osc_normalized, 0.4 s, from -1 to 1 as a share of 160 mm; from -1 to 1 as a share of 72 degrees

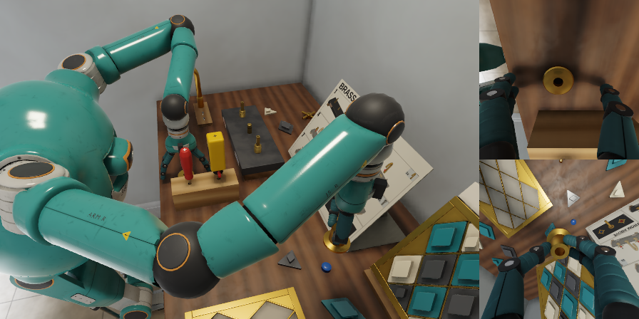R 585 -364 232, -1 0 -100, 50 87 0, 20, tips 0 -20 145, 12 14 146, -12 20 146. L 315 86 30, 0 0 -100, 100 -4 0, 126, tips 0 75 146, 12 -74 147, -12 -73 147. Base. Camera 348 -658 692, 15 74 -65, 98 -21 -2

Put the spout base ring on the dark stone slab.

[0.000, 0.000, 0.000, 0.000, 0.000, 0.000, 0.92, 0.000, 0.000, 0.000, 0.000, 0.000, 0.000, 0.000, 0.000, 0.000, 0.000, 0.000, 0.000, 0.000, 0.000, 0.000, -0.67, 0.000, -0.098, 0.004, 0.000, 0.096, -0.001, 0.000, 0.086, 0.001, 0.000, 0.000, 0.000]
